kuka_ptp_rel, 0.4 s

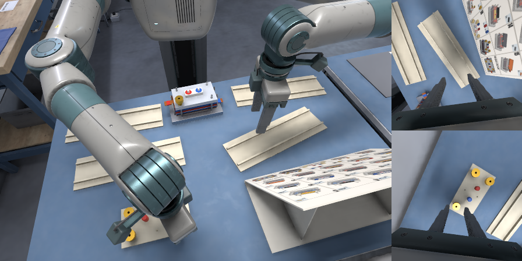R joints 88 -1 -88 47 -92 90 -76, 754 26 71, -1 0 -100, -84 -55 1, 46. L joints 92 52 -86 124 -86 94 -17, 497 251 129, 0 0 -100, 100 2 0, 68. Torso joints 655. Base. Camera 861 98 603, -57 -4 -82, 0 100 -5

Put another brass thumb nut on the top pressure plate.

R: PTP_REL {A1 -0.73, A2 -0.25, A3 -0.31, A4 -0.64, A5 -0.32, A6 -0.72, A7 -0.37}
L: PTP_REL {A1 -0.01, A2 0.01, A3 0.00, A4 -0.06, A5 0.00, A6 -0.01, A7 -0.07}
